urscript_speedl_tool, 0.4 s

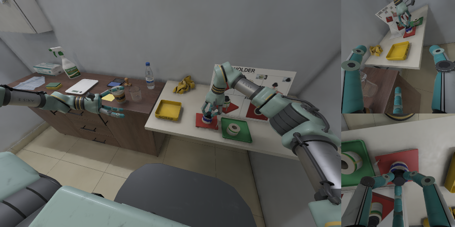R 224 464 453, 0 100 0, -64 0 77, 26, tips 0 -19 146, 19 11 147, -20 11 147. L -250 385 434, 91 30 29, 31 -1 -95, 142, tips 0 82 147, 71 -41 147, -71 -41 147. Base. Camera 546, 0 72 69, 100 0 0

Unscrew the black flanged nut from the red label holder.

speedl(in_tool([0.000, 0.001, 0.000, 0.00, 0.00, -0.13]), a=5) # right
rq_move(253) # right
set_thumb([0.000, 0.039, -0.020]) # right
set_index([-0.051, -0.031, -0.033]) # right
set_middle([0.050, -0.029, -0.033]) # right
speedl(in_tool([0.000, 0.000, 0.000, 0.00, 0.00, 0.00]), a=5) # left
rq_move(0) # left
set_thumb([0.000, 0.000, 0.000]) # left
set_index([0.000, 0.000, 0.000]) # left
set_middle([0.000, 0.000, 0.000]) # left
set_base([0.000, 0.000, 0.000])
